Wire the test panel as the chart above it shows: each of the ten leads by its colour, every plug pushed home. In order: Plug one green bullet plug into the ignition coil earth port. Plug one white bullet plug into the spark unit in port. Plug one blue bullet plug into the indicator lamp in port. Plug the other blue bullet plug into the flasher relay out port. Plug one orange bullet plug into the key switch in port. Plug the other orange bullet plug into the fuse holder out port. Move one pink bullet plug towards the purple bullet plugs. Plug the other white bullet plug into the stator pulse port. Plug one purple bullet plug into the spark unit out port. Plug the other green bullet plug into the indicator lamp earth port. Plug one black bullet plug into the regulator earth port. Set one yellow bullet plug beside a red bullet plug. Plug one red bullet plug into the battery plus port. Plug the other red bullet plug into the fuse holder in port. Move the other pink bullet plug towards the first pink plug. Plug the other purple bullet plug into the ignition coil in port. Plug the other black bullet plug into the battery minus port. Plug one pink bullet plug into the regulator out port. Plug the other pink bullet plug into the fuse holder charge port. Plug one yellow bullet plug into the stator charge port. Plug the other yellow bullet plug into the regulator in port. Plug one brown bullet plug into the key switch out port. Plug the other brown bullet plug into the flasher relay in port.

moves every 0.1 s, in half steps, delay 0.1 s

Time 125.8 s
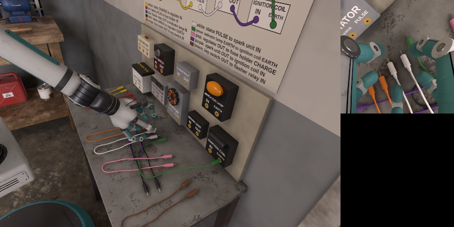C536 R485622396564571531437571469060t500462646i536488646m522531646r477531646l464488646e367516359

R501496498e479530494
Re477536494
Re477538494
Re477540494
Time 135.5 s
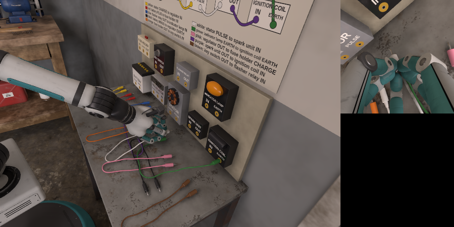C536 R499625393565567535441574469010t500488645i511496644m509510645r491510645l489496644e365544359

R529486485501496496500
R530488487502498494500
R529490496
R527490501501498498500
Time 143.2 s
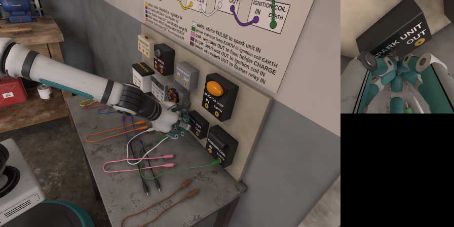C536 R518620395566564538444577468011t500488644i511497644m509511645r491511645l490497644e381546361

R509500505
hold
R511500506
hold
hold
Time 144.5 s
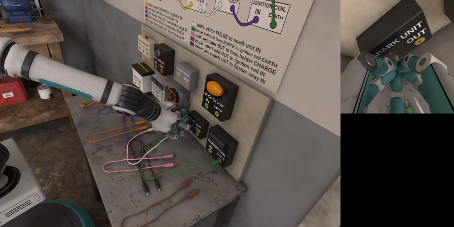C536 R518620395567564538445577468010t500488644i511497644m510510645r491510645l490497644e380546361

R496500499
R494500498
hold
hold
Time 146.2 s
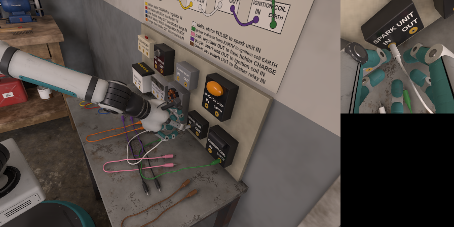C536 R510615391567564538445577468039t500473646i526492646m516522647r484522647l474491646e371545359

R491494495
hold
hold
hold
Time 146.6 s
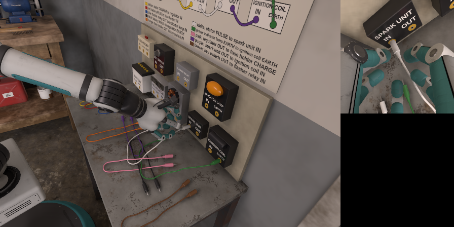C536 R508613390567564538445577468040t500472646i526491646m516523647r483523647l474491646e369544359

R490502505t500496500i504499500m502503500r498503500l496499500
R477506511499502502500t500493500i507498500m504506500r496506500l493498500
R463508519499502504500t500491500i509497500m506507500r495508500l491497500
R455512524499502504500r496506500
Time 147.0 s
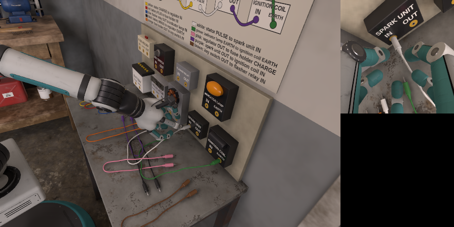C536 R506614391567564538444577468046t500469646i529491646m518525647r482525647l471490646e367544359

R453514525498502506500
R453514525498502506500
R453516525498502506500m500501500
R453518525498502506500
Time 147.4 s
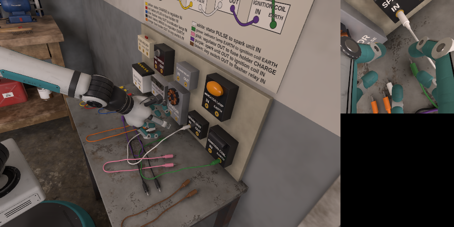C536 R496617397565567536441574468059t500463646i536488646m523530647r478531647l464488646e359544358

R455516524499502504500
R460512522499502504500
R469508516499502504500
R479506512
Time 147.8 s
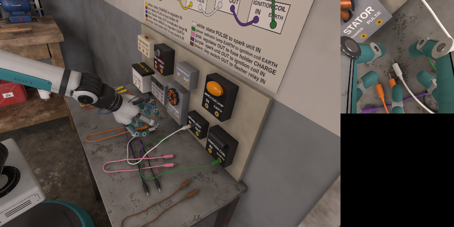C536 R486621402564569534438572468060t500462646i536488646m522531647r478531647l464488646e353545356

R490504505499500502500
hold
hold
R501498504496496499500
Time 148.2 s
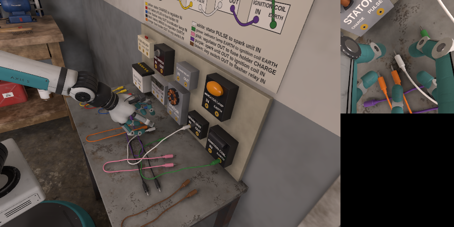C536 R483622404563570533437571468060t500462646i536488646m522531647r478531647l464488646e352545355

R499496508491490495500
R495496513486482493500
R493496519483478489500
R494496521481478489500
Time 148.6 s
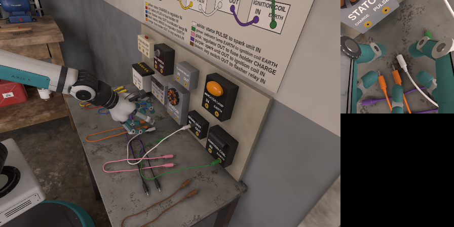C536 R483622406563571533442570459060t500462646i536488646m522531647r478531647l464488646e352545355

R494496521481478489500
R494496521480476491500
R495498519480476491500
R497498520481476489500
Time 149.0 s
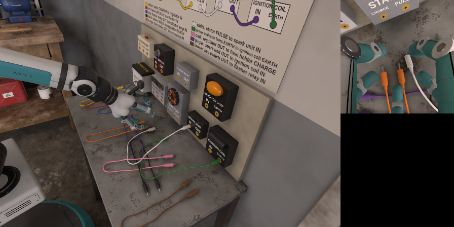C536 R481621411563571533457567439060t500462646i536488646m522531647r478531647l464488646e352545354

R496496522481476489500
R494496521481478489500
R494496521481478489500
R495496519481476489500
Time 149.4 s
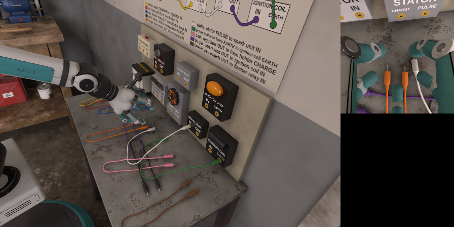C536 R480620415563570533474559423060t500462646i536488646m522531647r478531647l464488646e353545354

R495496519480476491500
R494496521480478491500
R493496521483478489500
R493496521483476489500
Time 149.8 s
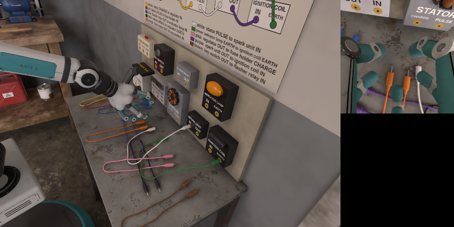C536 R479620420562571533493547412060t500462646i536488646m522531647r478531647l464488646e354545354

R493496521481476489500
R493496525482480491500
R492498533484486492500
R487504548488496493500
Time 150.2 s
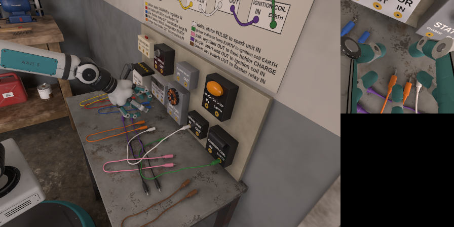C536 R478619425562571534512534407060t500462646i536488646m522531647r478531647l464488646e355545354

R481508563492504497500
R480508574494508498500
R481510576495510496500
R484508569495510496500
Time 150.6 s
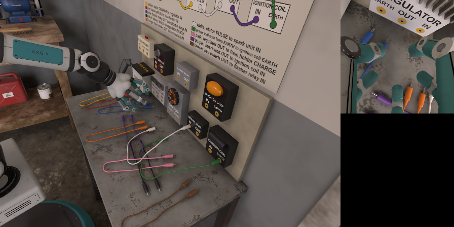C536 R474621439564571528512526404060t500462646i536488646m522531647r478531647l464488646e361544357

R486504557496508499500
R490500539498506499500
R493500525498502499500
R498498512
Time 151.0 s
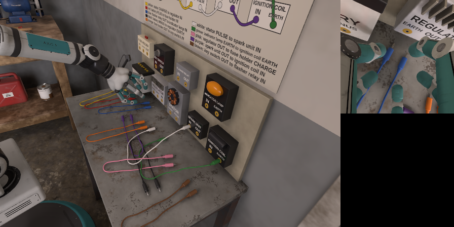C536 R471622451567571521506523403060t500462646i536488646m522531647r478531647l464488646e367545364

R499500502499500502500
hold
hold
hold
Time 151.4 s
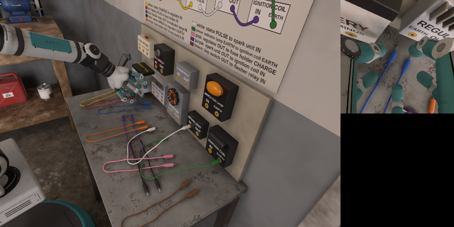C536 R471622453567571520506522403060t500462646i536488646m522531647r478531647l464488646e368545365

R501498496t500503500i497501500m498497500r502497500l503501500
R505502498t500507500i494502500m496494500r504494500l506502500
R507506498t500509500i491503500m494492500r506492500l509503500
R506506500t500510500i490503500m493491500r507491500l511504500
R504506499501498498500t500505500i495502500m497496500r503496500l505502500
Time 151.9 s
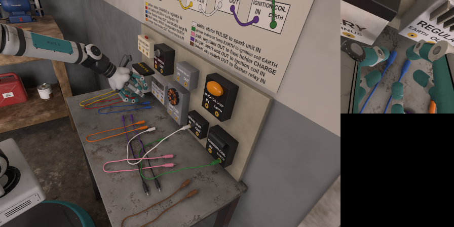C536 R472623453567572520506522403045t500470646i529491646m518525647r482525647l471490647e369545366

R504506499t500504499i495502498m496495498r504495498l506502498
R506506500t500501500i499500500m499498500r501498500l501500500
R506504500t500504500i497501500m498497500r502497500l504501500
R506506500500498500500
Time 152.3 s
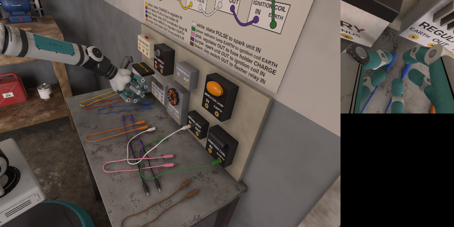C536 R473625454567571521507522403033t500475646i525492646m514520646r486520646l476492646e370545367

R506506500t500499500i500500501m500499500r500499500l501500500
R506506500t500503499i495501498m496495498r504495498l505502498
R504506499t500501500i499500500m499499500r500499500l501500500
R504506499502498501500t500501500i499500500m499499500r501499500l501500500
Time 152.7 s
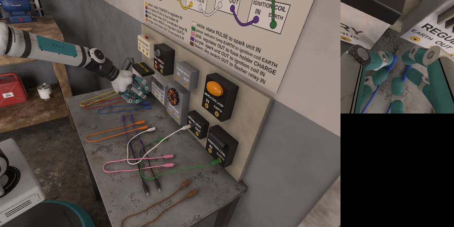C536 R474627454567571521508522403026t500478646i521493646m512517646r488517646l480493646e371545368

R506506500t500503499i495502498m497496498r503496498l505502498
R508506501t500500501i499500501m501501501r499501501l499500501
R506506500t500499501i500500501
R505506498r498503501
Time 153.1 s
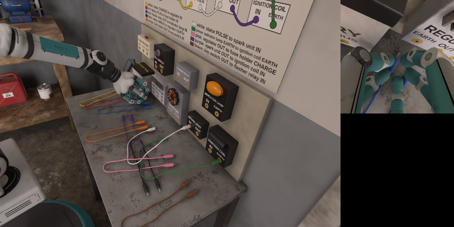C536 R476628455567571522509522403024t500479646i520493646m511516646r489516646l481494646e372545369

R503506497
R503506499499498502500
hold
R501498498500500500500
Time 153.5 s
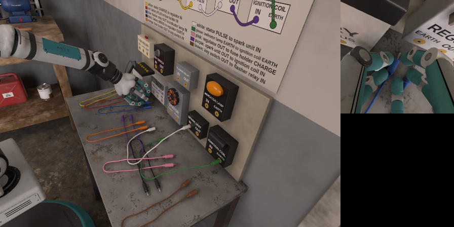C536 R477630455566572522509522403028t500478647i520493647m513517647r487518646l479493647e373546370

hold
hold
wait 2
R499496497e495512496
Re494522494
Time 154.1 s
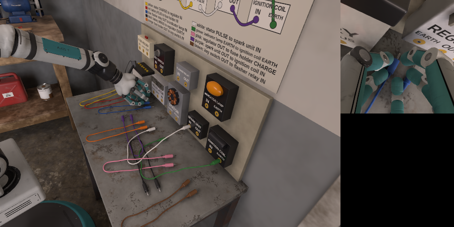C536 R477630455566572522509522403028t500478647i520493647m513517647r487518646l479493647e373546370

Re493528491
Re493532491
Re493536491
Re493536491
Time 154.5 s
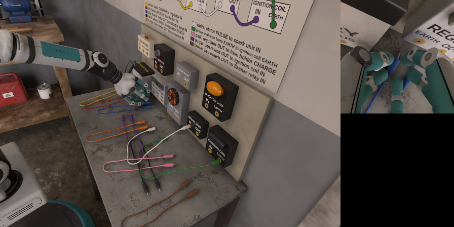C536 R476630455566572522509522403028t500478647i520493647m513517647r487518646l479493647e372551368

Re493534491
R501498498e494532494
Re496528494
Re497522497
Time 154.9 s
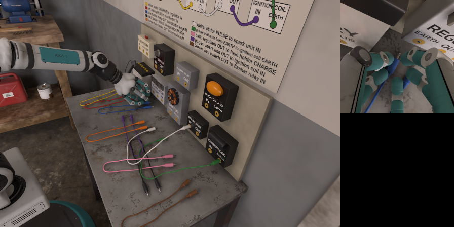C536 R476630455566572522509522403028t500478647i520493647m513517647r487518646l479493647e370559367

hold
hold
hold
hold
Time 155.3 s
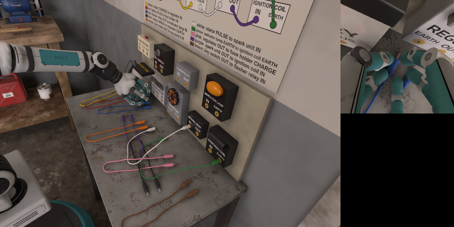C536 R477630455566572522509522403028t500478647i520493647m513517647r487518646l479493647e370562366

hold
R501500498
R499502497501502498500
R499506497501504498500
R498506499501506498500
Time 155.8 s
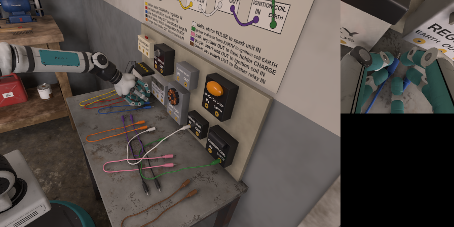C536 R476630455567571522508522403028t500478647i520493647m513517647r487518646l479493647e370562366

R501506498501506498500
R501506498
R501506498
R501504498
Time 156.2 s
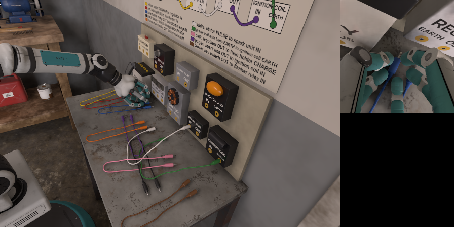C536 R476632455568570520505522403028t500478647i520493647m513517647r487518646l479493647e370562367

R501504498
hold
R499502497
R499504497
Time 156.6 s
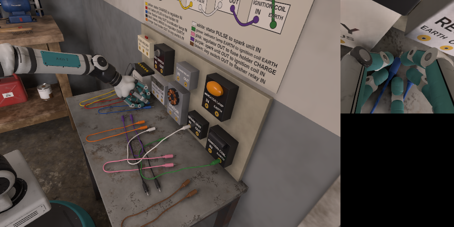C536 R477633455568570520505522403028t500478647i520493647m513517647r488518646l480493647e370562367

R501506498
R501506498
R501498498r498501501l497500501
Rr497501502
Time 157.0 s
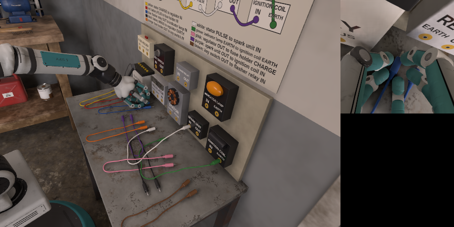C536 R476633455568570520506522403027t500478647i520493647m513517647r489517646l482493646e370562367

Rr497501502l496500501
hold
Rr497501501
Rl497501501
Rt500503500i498501500m498498500r500498500l501501501
R501502498t500503499i497501499m498497498r502497499l502501499
Rt500506497i493503496m495493496r505493496l506502497
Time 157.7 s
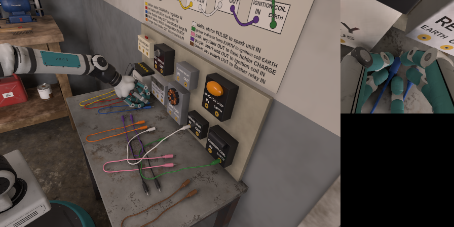C536 R476633455568570520505522403025t500479647i520494647m512517647r488517647l480493646e370562367

R501502498t500506497i492503496m495493496r505493496l507503496
Rl505502498
Ri497501499
Ri499500500
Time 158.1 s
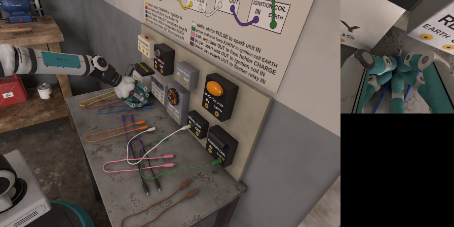C536 R476634455568570520505522403011t500486644i512496643m507510643r493511643l486494644e370562368

hold
Rr500498500
hold
hold
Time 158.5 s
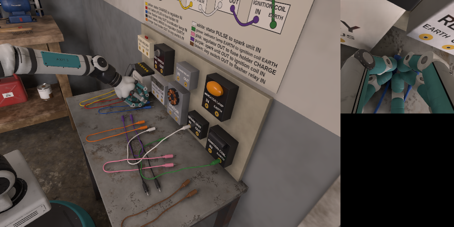C536 R476634455568570520505522403011t500486644i512496643m507510643r493511644l486494644e370562367

hold
R499496497
R499492497t500498501i501500501m501501501r499500500l500501500
R499490497t500495502i505499502m503504502r497503501l497500501
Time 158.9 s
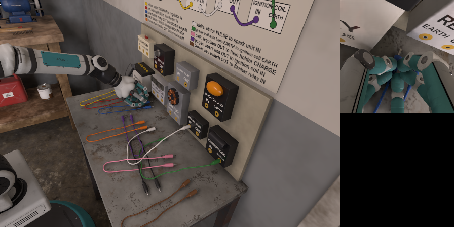C536 R476633455568570520505522403011t500486644i512496643m507510643r493511644l486494644e370562367

R497492497t500493502i508498503m505507503r495506502l494499502
Rt500494502i508498503m505507503r495506502l494499502
hold
Rl498499501
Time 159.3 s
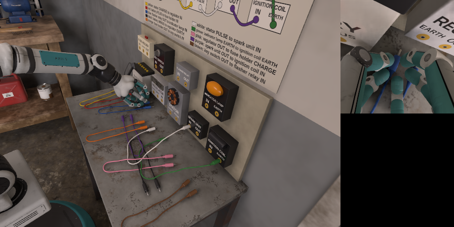C536 R476632455568570520505522403025t500479646i520494646m512516646r488516646l481494646e370562367

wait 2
R501500498
R503502499
R503502499
R501502498
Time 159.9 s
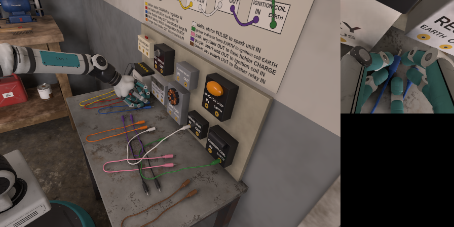C536 R476633455568570520505522403028t500478647i521494647m513518647r487517646l480493646e370562367

R499502497
R499502497
R499502497r499501501
R499504497l498501501
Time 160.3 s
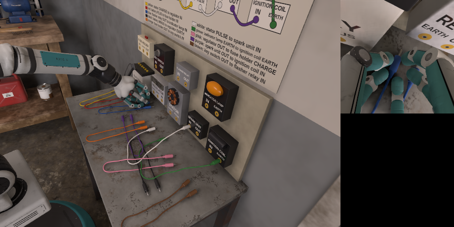C536 R476633455568570520505522403027t500478647i521494647m513518647r488517646l481493646e370562367

hold
R501498498l497501501
Rr497502502l496501501
hold
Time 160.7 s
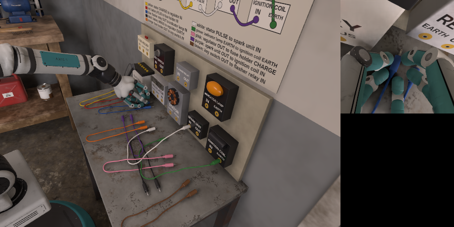C536 R476633455568570520505522403027t500478647i521494647m513518647r488517646l480493646e370562367

Rr497502501
Rl497501501
Rl496501501
Rt500502500i498500500m499498500r499500501l499501501
R499502497t500505500i496501500m497496500r502497501l503501501
R499506497t500503499i495501498m497496498r502496499l504501499
Rt500506497i491503496m495493496r504493496l508503496
Rt500505497i491503496m495493496r504493496l507503496
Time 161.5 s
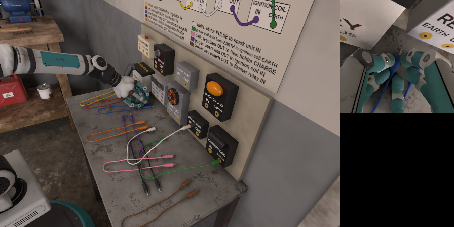C536 R476633455568570520505522403021t500482646i518494647m511515647r490515646l483494646e370562367

Rl505502498
Rt500502500i497501499r502497499
Rr501498499
hold
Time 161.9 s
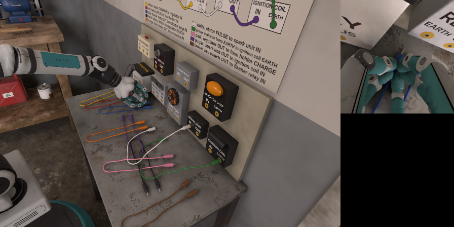C536 R476634455568570520505522403010t500486644i511496644m507510644r493511644l488495644e370562367

R501496498t500496502i506498503m503505503r496504503l495500503
Rr495505504l494500504
Rl494500503
Rr499501501l498500501
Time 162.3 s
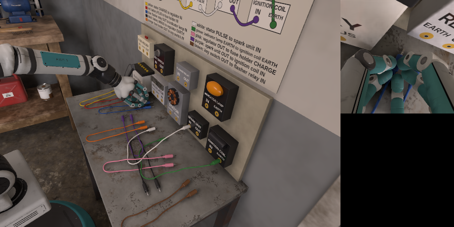C536 R476634455568570520505522403016t500483646i514495646m509513646r490513646l485495646e370562367

hold
Rr499501500
Ri499500500m500499500r500499500l501500500
R501502498t500504498i495502497m497495497r503495497l505502497
Rt500505497i493503496m496494496r505494496l508503496
Rm496495497
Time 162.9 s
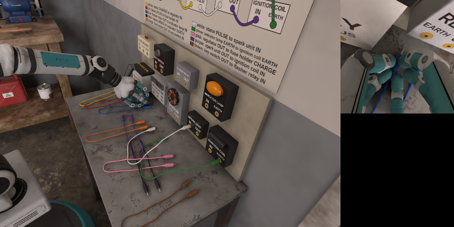C536 R476634455568570520505522403016t500483646i515495646m509513646r491512646l485495646e370562367

Rr502496498
Rt500501500
hold
hold
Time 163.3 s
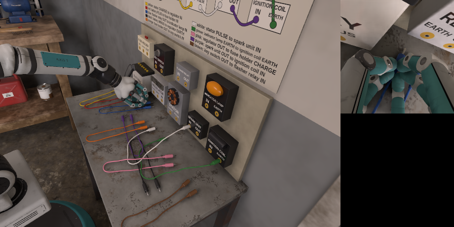C536 R476634455568570520505522403010t500486644i511496643m507510644r494511644l489495645e370562367

Ri498501499
Rt500501500
R499494497
R497490497r502496498
R497486497t500502499i498501499m498498499
R497486497
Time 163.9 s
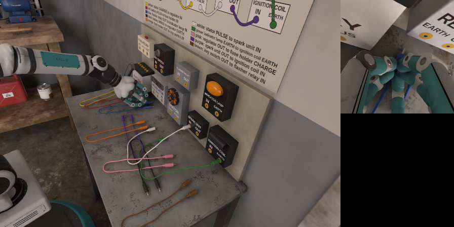C536 R476633455568570520505522403010t500487645i511496644m507510644r494511645l489495645e370562367

R497486497
R499488496r502495498
R499492496
R499494497
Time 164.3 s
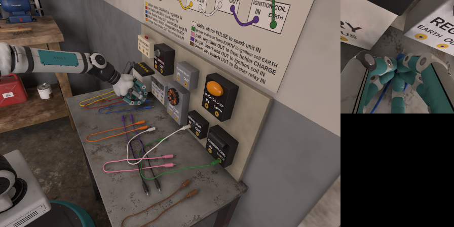C536 R475631454568570520505522403009t500487644i511496644m507510644r494511645l489495645e369562366

Ri497501499m498497499l504503498
hold
R501498498
Rt500498502i504499503m502503502r497502502l496500502
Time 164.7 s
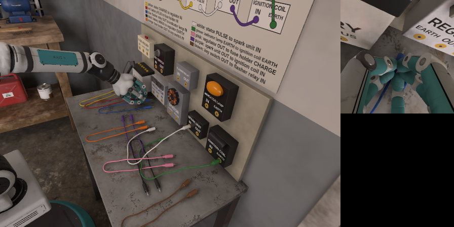C536 R475630454568570520505522403009t500487644i510496644m507509645r494511645l489495645e369562366

R498492495t500499502i503500503m501502502r498501502l498501502
R494480494t500501500i499501500m499499499r501497499l502502499
R487464489500498500500t500504498i494502496m495494496r505493496l507503496
R481450482500496500500t500500501i500500501m500500501r499500500l499500500
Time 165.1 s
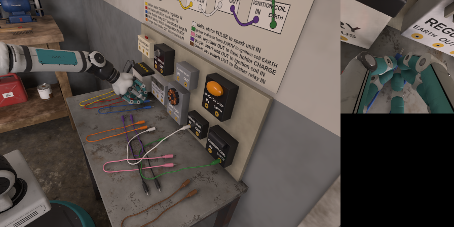C536 R475628454568570520505522403011t500486646i513496646m508511646r492511646l487496646e368562365

R478442477501494498500t500499501i502499501r499502501
R478440479501494498500r499502501
R487444476500496500500l499500501
R503448469500496500500
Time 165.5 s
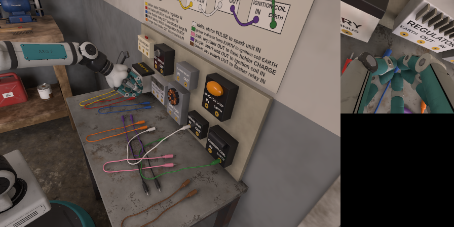C536 R470617450568570523509522403011t500486646i513496646m508511647r492511646l487496646e363561358

R514452462500496500500
R518452462500496500500
R518450462501494498500
R516450461
